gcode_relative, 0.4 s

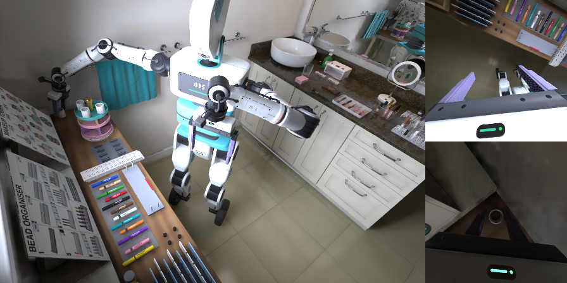R 227 -842 36, 7 -28 -96, -97 -25 0, 54. L 407 169 353, 0 0 -100, 0 -100 0, 128. Base. Camera 969 349 961, -70 -22 -68, -39 92 10

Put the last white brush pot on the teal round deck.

T1 G91 G1 X0.0 Y0.0 Z0.0 A0.0 B0.0 C0.0 S1.5
